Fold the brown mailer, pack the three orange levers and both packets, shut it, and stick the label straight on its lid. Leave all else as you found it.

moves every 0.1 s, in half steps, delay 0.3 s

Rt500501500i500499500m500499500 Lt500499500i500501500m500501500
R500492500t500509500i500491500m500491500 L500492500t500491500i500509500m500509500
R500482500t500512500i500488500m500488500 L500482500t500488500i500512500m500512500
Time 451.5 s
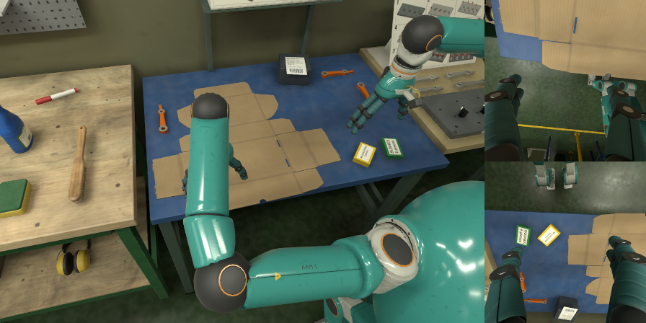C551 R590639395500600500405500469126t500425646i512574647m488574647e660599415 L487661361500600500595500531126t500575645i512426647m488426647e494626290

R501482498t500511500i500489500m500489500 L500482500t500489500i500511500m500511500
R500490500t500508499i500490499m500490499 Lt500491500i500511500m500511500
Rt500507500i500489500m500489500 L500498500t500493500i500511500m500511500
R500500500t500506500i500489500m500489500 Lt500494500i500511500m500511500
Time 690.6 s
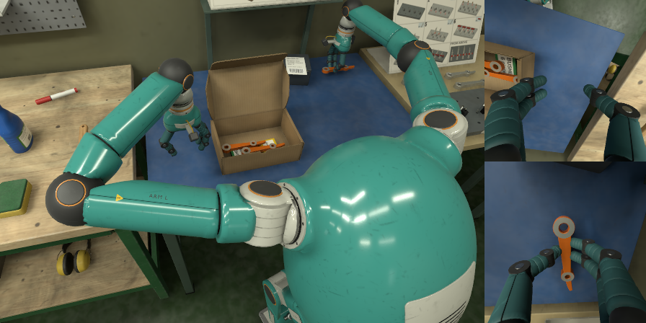C551 R599684521500600500479500598010t500487645i512514647m488514646e632629454 L465658386498600505410500457056t500537645i512464647m488463647e432615320

R521490417500498500500e597482469
R514468410
R503446414498496499500
R489424426498494499500
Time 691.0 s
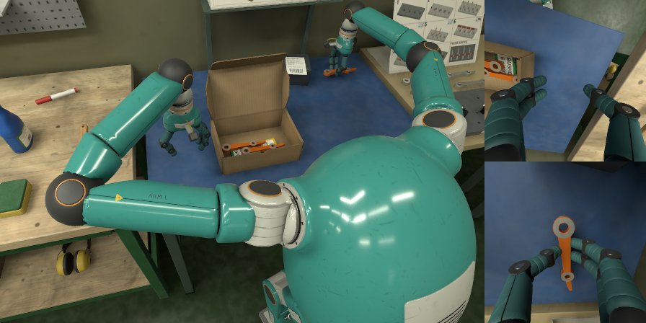C551 R600684515500600500479500598010t500487645i512514647m488514646e641629452 L465658387498600505410500457056t500537645i512464647m488463647e432615320

R477420432499492502500
R466438423499492502500
R458460410498492499500
R454480402498492499500
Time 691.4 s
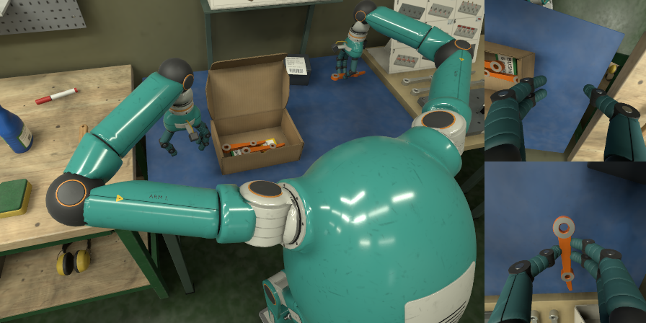C551 R601674497500600501476499597010t500487645i512514647m488514646e655622446 L465658386498600505410500457056t500537645i512464647m488463647e432615320

R454490399497492500500e505488496
R454494399497492500500e500490500
R452494398499492502500e488492506
R452496398500492500500e480494513
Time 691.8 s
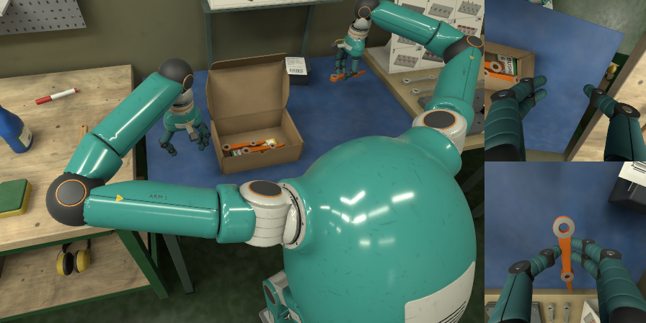C551 R593664479500600501470499595010t500487645i512514647m488514646e658618443 L465658386498600504410500457056t500537645i512464647m488463647e432615320

R452494398498492499500
R452494398497492500500
R454494399499492502500
R454494399499492502500
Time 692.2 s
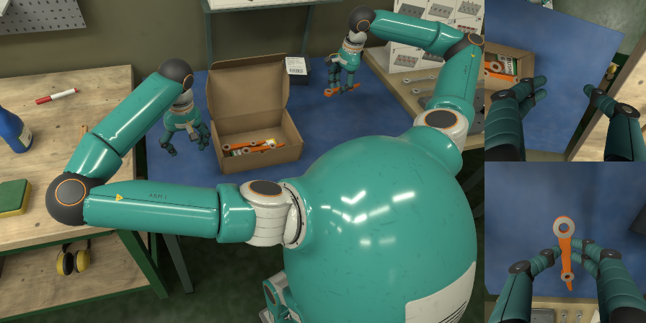C551 R583663457500600501465499594010t500487645i512514647m488514646e656617444 L465658386498600504410500457056t500537645i512464647m488463647e432615320

R453492401497492500500
R450494401498494499500
R442496408500494500500e400484522
R427496421499492502500
